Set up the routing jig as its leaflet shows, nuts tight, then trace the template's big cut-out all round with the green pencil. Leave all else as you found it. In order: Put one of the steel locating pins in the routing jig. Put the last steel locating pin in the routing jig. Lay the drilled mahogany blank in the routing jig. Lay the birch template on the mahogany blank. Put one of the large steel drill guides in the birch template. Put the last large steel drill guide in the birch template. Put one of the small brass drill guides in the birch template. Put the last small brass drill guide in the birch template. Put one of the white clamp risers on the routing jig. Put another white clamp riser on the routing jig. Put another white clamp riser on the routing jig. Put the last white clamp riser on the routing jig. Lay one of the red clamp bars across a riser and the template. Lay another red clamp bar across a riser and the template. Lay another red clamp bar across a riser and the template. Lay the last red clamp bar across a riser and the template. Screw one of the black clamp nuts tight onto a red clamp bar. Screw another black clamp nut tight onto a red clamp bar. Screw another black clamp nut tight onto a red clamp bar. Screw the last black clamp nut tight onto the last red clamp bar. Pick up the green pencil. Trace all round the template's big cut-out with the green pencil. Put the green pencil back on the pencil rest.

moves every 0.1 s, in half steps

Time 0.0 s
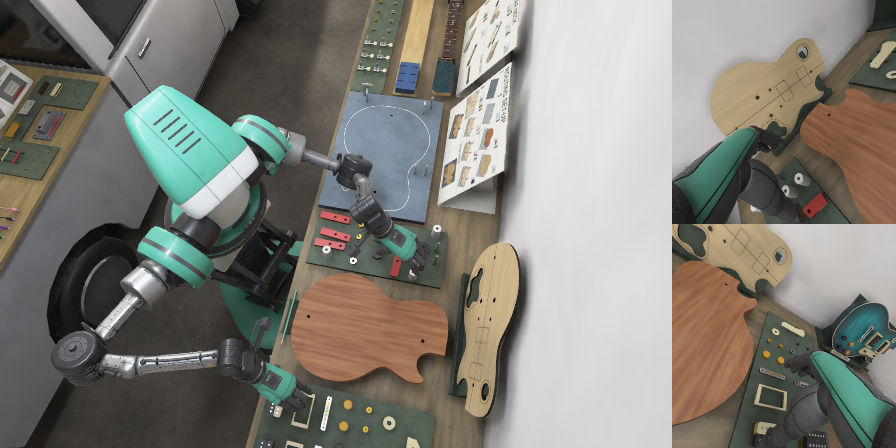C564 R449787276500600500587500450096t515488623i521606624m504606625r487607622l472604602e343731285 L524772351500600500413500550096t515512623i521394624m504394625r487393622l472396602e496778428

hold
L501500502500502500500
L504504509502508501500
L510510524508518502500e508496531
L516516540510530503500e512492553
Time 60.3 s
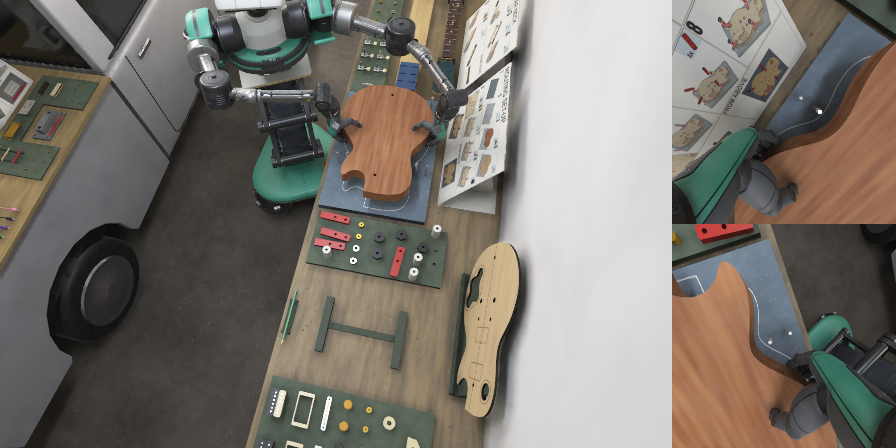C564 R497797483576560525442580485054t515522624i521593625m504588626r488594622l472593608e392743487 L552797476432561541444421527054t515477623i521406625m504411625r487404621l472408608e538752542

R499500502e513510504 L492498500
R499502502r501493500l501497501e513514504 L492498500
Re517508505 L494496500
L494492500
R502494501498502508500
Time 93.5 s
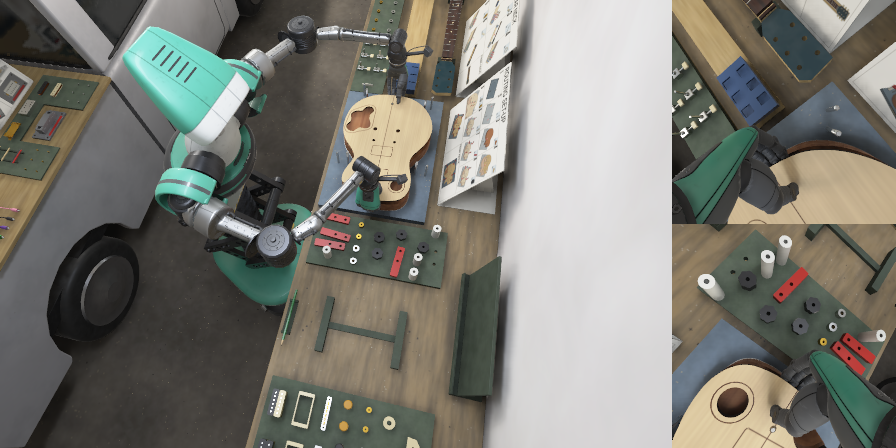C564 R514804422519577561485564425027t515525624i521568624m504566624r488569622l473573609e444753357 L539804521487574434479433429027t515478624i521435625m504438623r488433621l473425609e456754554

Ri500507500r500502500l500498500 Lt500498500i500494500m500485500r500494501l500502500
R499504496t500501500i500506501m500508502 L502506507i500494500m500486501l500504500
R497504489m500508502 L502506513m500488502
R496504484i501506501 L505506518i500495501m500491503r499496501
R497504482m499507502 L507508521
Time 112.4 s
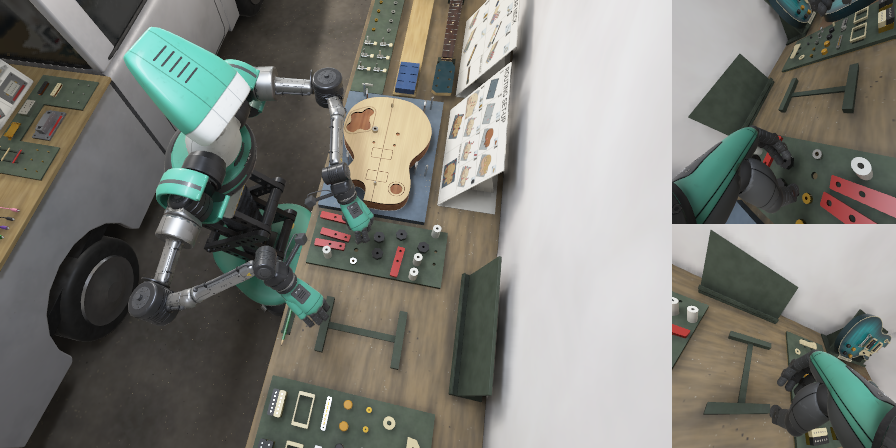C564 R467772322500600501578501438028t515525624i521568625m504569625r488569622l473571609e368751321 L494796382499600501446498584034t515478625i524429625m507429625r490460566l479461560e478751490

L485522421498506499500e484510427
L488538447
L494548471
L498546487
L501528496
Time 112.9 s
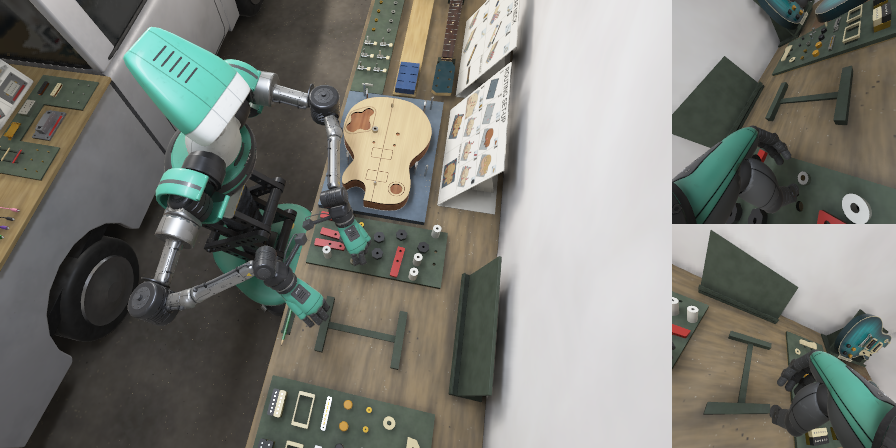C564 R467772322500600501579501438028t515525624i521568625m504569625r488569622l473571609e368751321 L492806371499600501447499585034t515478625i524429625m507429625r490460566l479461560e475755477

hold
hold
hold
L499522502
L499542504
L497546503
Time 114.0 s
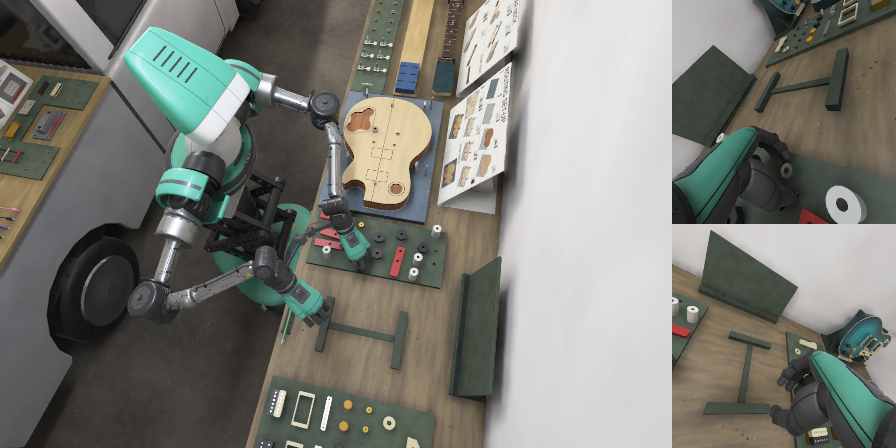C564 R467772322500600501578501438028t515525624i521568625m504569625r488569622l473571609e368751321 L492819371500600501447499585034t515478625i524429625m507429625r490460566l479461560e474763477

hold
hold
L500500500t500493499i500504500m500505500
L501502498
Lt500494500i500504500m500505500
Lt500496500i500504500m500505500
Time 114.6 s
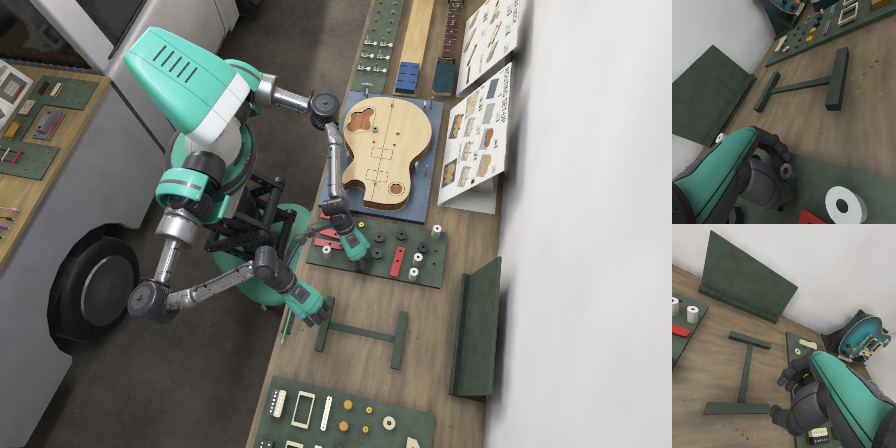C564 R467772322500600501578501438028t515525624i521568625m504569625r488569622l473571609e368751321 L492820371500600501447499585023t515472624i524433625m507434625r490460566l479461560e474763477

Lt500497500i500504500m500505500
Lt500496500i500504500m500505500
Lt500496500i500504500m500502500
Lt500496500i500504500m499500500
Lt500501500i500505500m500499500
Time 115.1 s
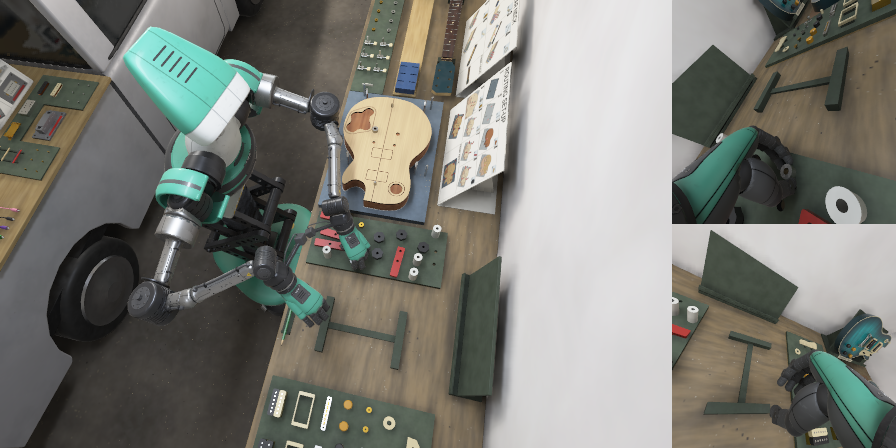C564 R467772322500600501578501438028t515525624i521568625m504569625r488569622l473571609e368751321 L492819371500600501447499585017t515469625i524438625m506437626r490460566l479461560e474763477

Lt500498500i500501500m500501500
Lt501494498i499502499m500504498r500500499l500500499
Lt501489497i499503498m500506498r500500497l500500498
Lt501488496i499504498l501500497
Lt501489497r500500497
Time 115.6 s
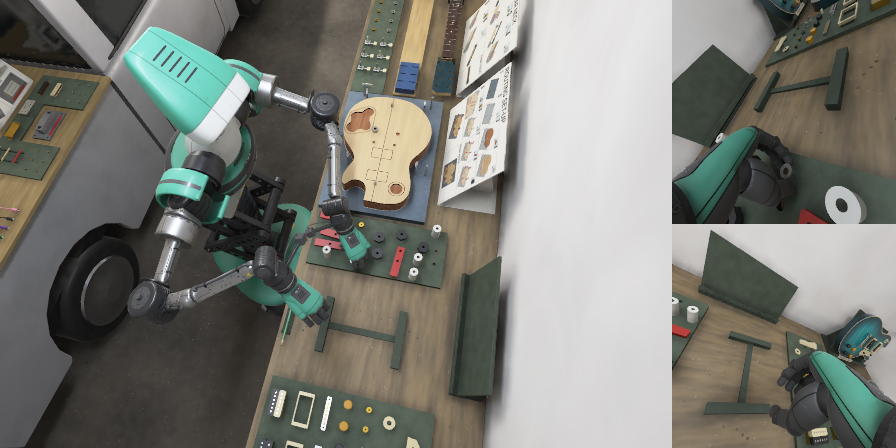C564 R467772322500600501578501438028t515525624i521568625m504569625r488569622l473571609e368751321 L492820371500600501447499585015t515468624i524438625m507438625r490460563l479461557e474763477

L500498500r500500497l501499497
L500486500i499505499r500500497e502486501
L502466501r500500497l500500498
L500438500r500500497l500500498
L500416500
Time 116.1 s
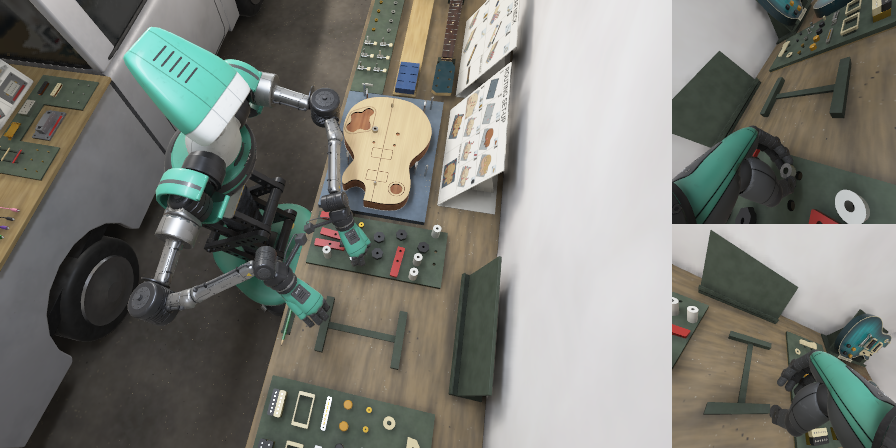C564 R467772322500600501578501438028t515525624i521568625m504569625r488569622l473571609e368750321 L492810371500600501447499585014t515467624i524438625m507438625r490460559l479461554e475759477

L507404512r500499497l500499498
L514408531e509454526
L525436559e515466556
L530466584r500499499l500499499e517486578
L536488598e515500592
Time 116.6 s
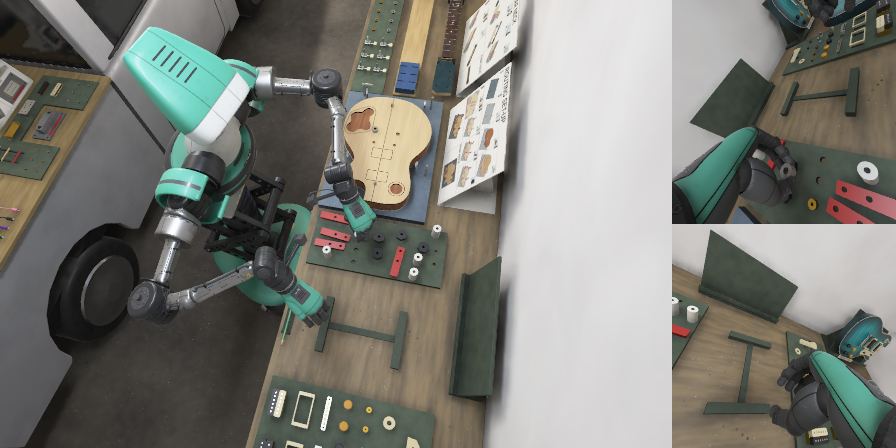C564 R467772322500600501579501438028t515525624i521568625m504569625r488569622l473571609e368750321 L497793386500600500447500585014t515467624i524438625m507438625r490459557l478459552e478750489

L539494603e508504596
L540500601t501491498r499499499l500499499e501508596
L538500600e495506590
L536504600e490508587
L538502598e484506583
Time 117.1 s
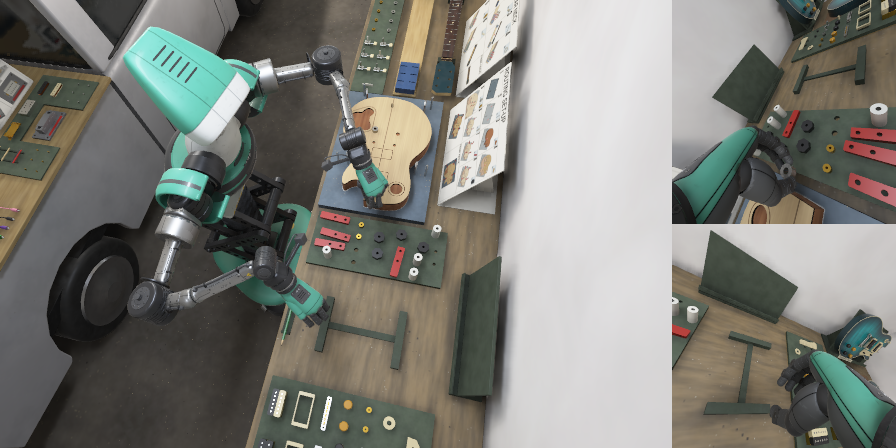C564 R467772322500600501579501438028t515525624i521568625m504569625r488569622l473571609e368750321 L508793413500600500447500585015t515468624i524439625m507438625r490458556l478458551e478752514

L538504600e479508581
L536500600e473506578
L536498600e471504573
L538498600e468504568
L536500600e468504560
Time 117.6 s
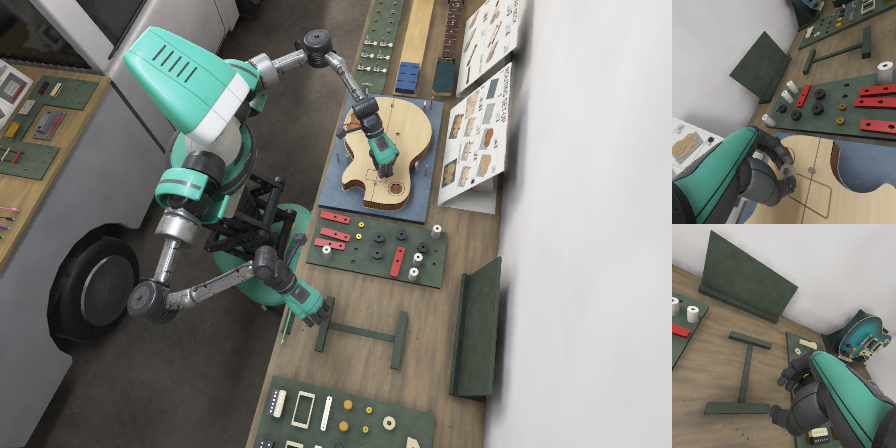C564 R467772322500600501579501438028t515525624i521568625m504569625r488569622l473571609e368750321 L517793438500600500447500585015t515468624i524439625m507438625r490458556l478458551e470753535

L536500598e464502558
L537500596
L540496593
L539494595
L536496598
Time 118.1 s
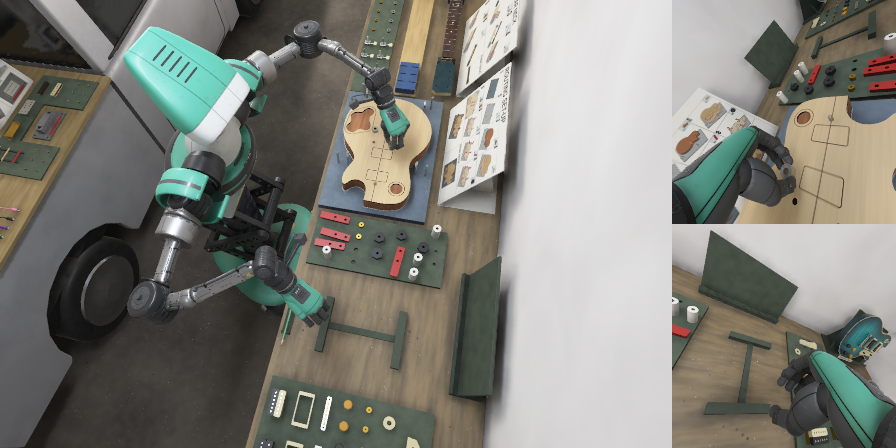C564 R467772322500600501578501438028t515525624i521568625m504569625r488569622l473571609e368750321 L528792467500600500447499585015t515468624i524439625m507438625r490458556l478458551e461754548

L534500597504500501500
L532506590507502504500
L525514564514500508500e503494497
L517524534521500512500e518490480
L511528512525500514500
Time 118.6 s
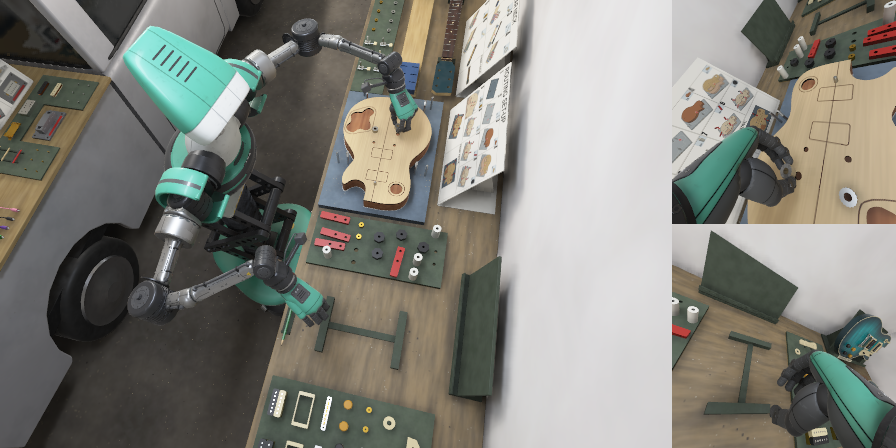C564 R467772322500600501578501438028t515525624i521568625m504569625r488569622l473571609e368750321 L534795485494599510448488585015t515468624i524439625m507438625r490458556l478458551e460754550

L506528500525500514500
L501524496518500509500
L500522500509500505500
L499512502
hold
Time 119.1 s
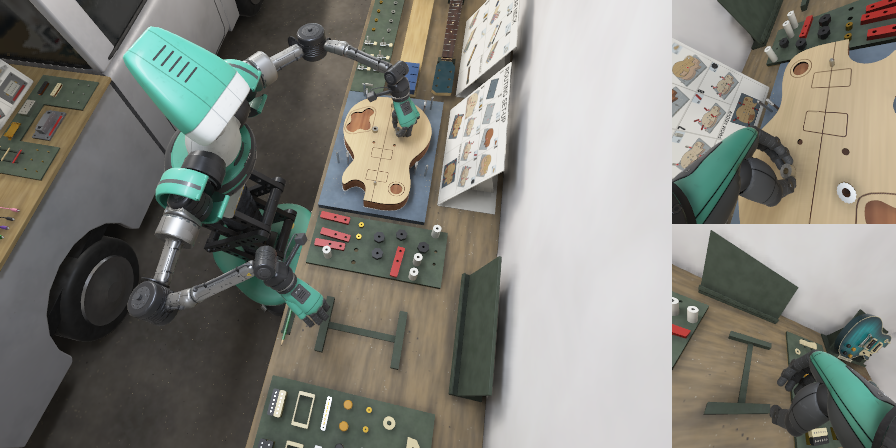C564 R467772322500600501579501438028t515525624i521568625m504569625r488569622l473571609e368750321 L535802486486596523450473582015t515468624i524439625m507438625r490458556l478458551e464754545

hold
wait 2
L502506501
L502512501
L502512499
L501510498
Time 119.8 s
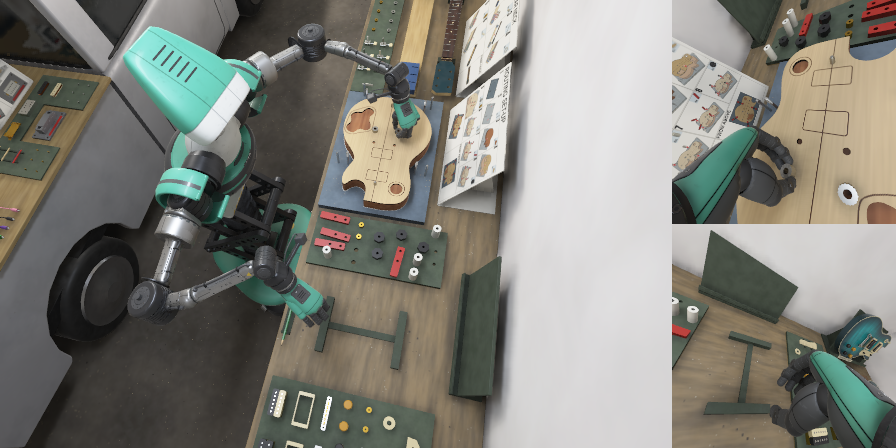C564 R467772322500600501578501438028t515525624i521568625m504569625r488569622l473571609e368750321 L535803485486596523450473582015t515468624i524439625m507438625r490458556l478458551e464755544

L501506498
L503502497
L504504495
L503504497498500499500t500490497m499505498r500499500
L502502501490500493500
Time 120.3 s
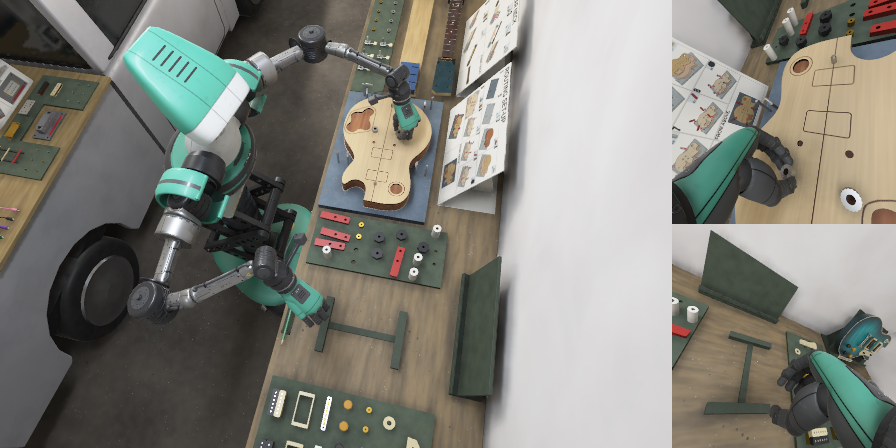C564 R467772322500600501579501438028t515525624i521568625m504569625r488569622l473571609e368750321 L536804484486596522450474582014t515469625i524440625m506439625r490458556l478458551e465755544

L498500506479500488500i500502500
L495500509473500484500t500489497
L495500509473500484500i500503499
L495502509482500489500t500492498
L496502507491500495500m500504499
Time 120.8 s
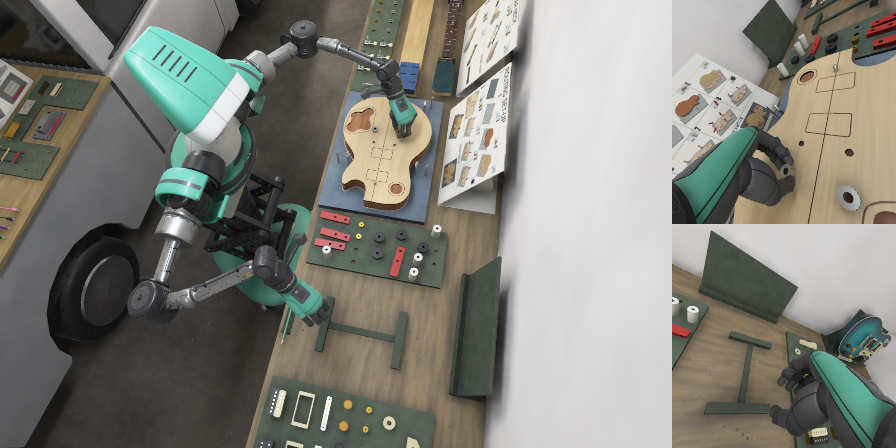C564 R467772322500600501578501438028t515525624i521568625m504569625r488569622l473571609e368750321 L535805486499600503448497585012t514466624i524439625m506439625r490457556l478458551e457758553

hold
L500502500498500499500
Li499504499m500505498
hold
Lt501493498i499503499m500504498
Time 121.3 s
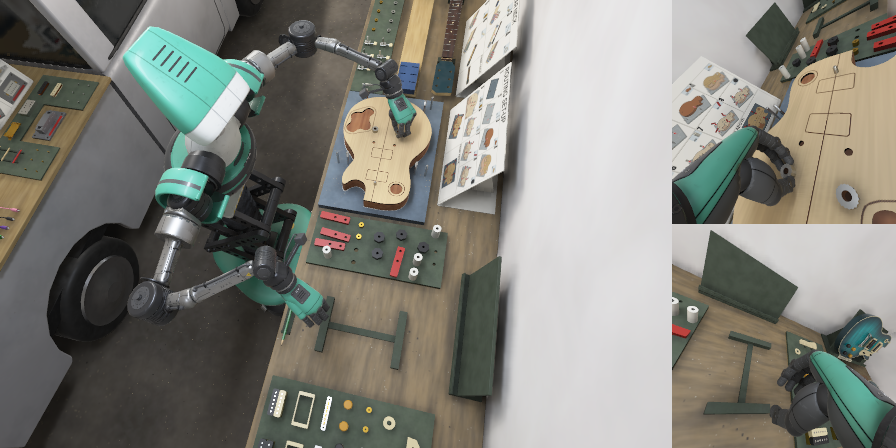C564 R467772322500600501578501438028t515525624i521568625m504569625r488569622l473571609e368750321 L535805486500600501448499585012t514467624i524439625m506439625r490457556l478458551e456758554

Lt500497499i500501499m500501499
Lt500499500i500499500m500499500
Lt500501500i500499500m500499500
Lt500501500i500498500m500498500
Lt500502500i500498500m500498500
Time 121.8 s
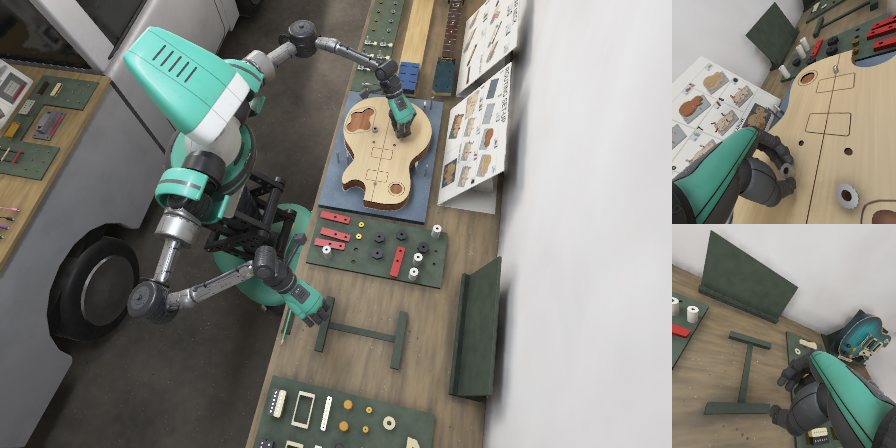C564 R467772322500600501578501438028t515525624i521568625m504569625r488569622l473571609e368750321 L535805486500600501448499585017t514469624i525437625m506437625r490457556l478458551e456758554

Lt500506500i500494500m500494500r500501501l500501501
Lt501511499i500492500m500492500r500500503
Lt501512499i499493500r500501505l501502505
Lt501510499r500503505l500501504
Lt500502500m501499500r500502506l501501506
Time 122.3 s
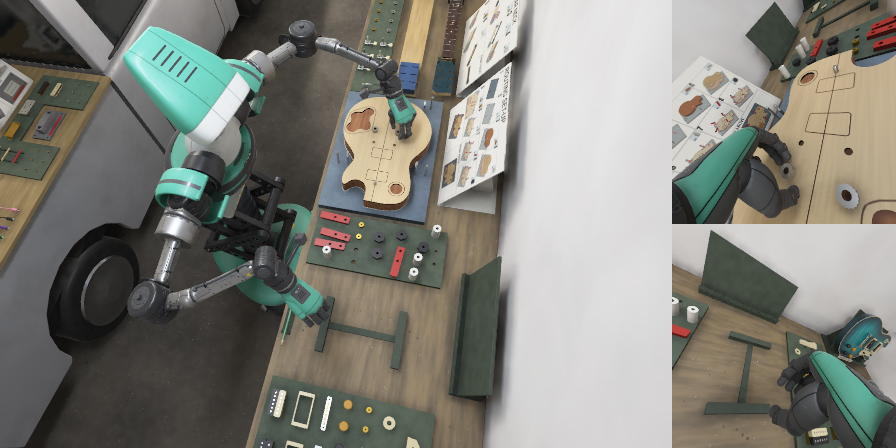C564 R467772322500600501578501438028t515525624i521568625m504569625r488569622l473571609e368750321 L535805486500600501448499585037t515481623i524429625m506429625r490459561l478460555e456758554

Lt500498501i500498501r500500503
L499494498t500496501r500499503l501501503
L496470491r500500502
L492448477l500500501
L478452446500498500500i500501499l500500501
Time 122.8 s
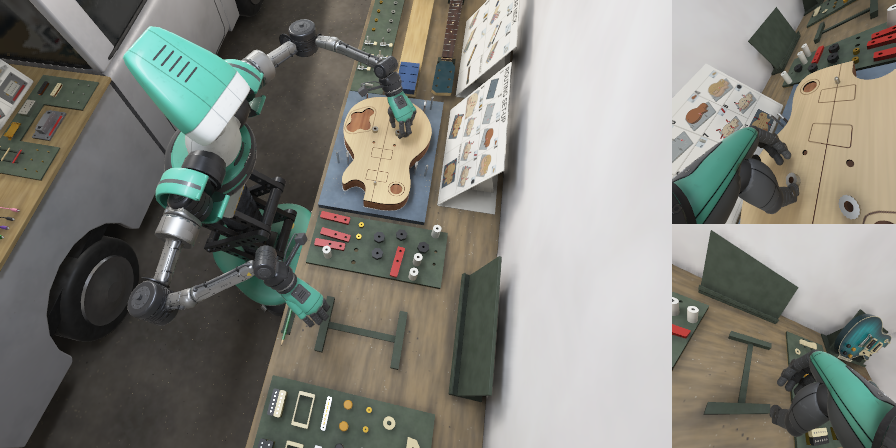C564 R467772322500600501578501438028t515525624i521568625m504569625r488569622l473571609e368750321 L534798482500600501448499585034t515478624i524428626m507429625r490459565l479461559e456757553

L466470417500496500500e517486484
L459488405e521488479
L459498405500498500500
L457502404500496500500
L457500402
